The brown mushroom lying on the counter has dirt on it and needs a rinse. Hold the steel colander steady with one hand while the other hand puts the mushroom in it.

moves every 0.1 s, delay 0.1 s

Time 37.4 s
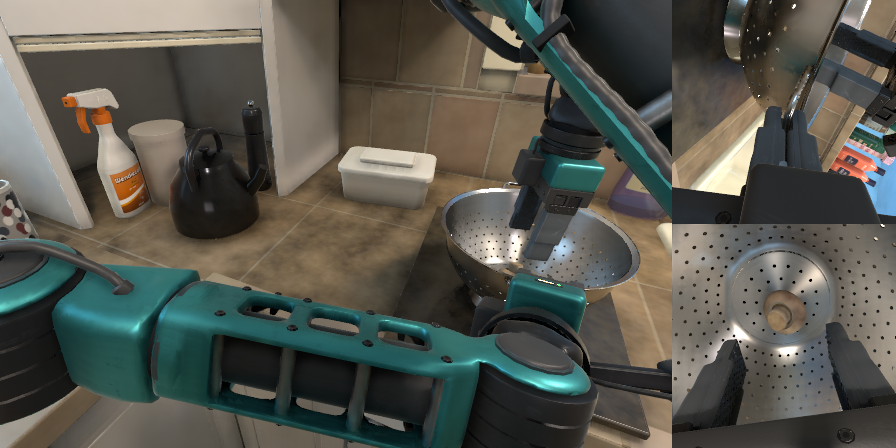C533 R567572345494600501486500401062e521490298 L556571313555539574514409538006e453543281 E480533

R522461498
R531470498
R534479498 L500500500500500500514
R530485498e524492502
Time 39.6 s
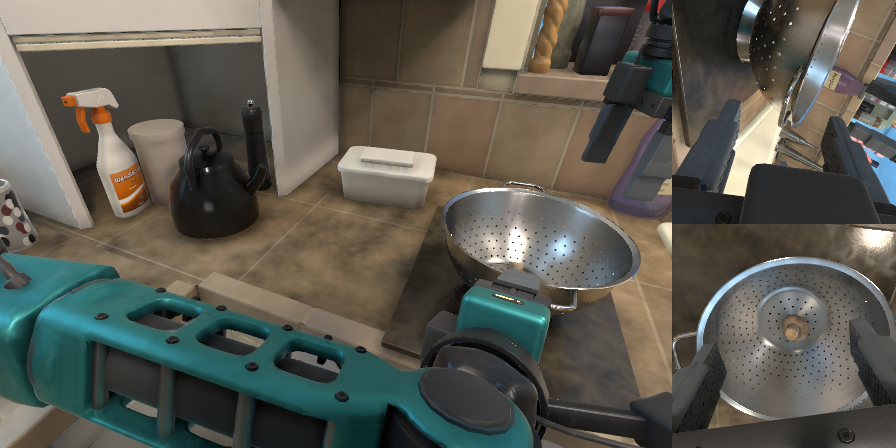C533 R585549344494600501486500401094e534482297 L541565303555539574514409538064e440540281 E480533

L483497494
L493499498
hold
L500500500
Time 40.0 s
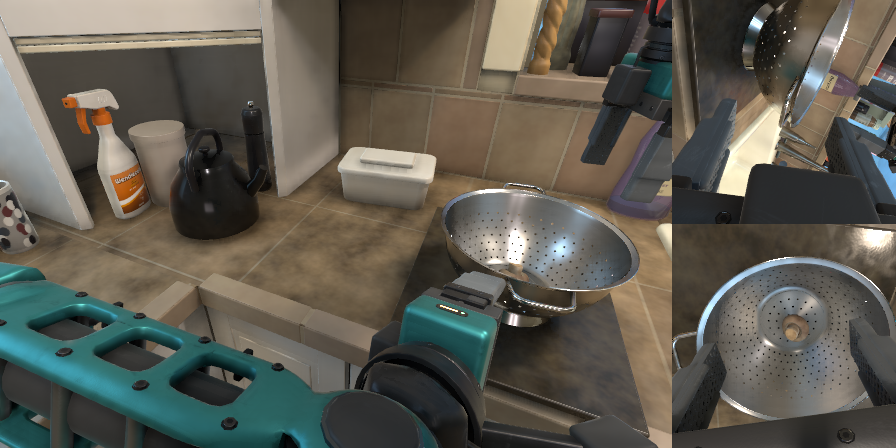C533 R585550344494600501486500401094e534482297 L533564300555539574514409538071e432539280 E480533

hold
hold
hold
hold
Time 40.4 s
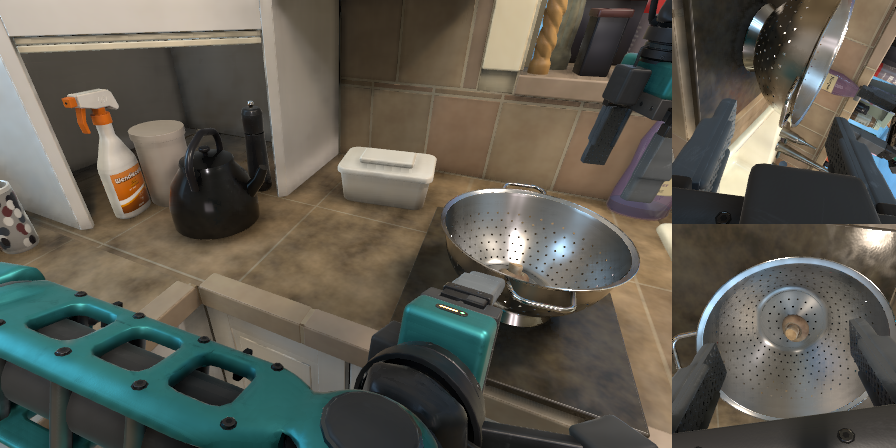C533 R585550344494600501486500401094e534482297 L533564300555539574514409538071e432539280 E480533

hold
hold
hold
hold
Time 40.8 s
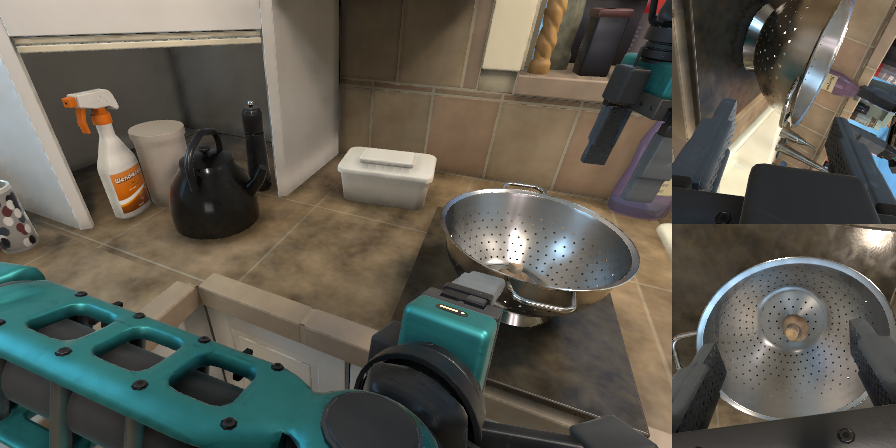C533 R585550344494600501486500401094e534482297 L533564300555539574514409538071e432539280 E480533

done
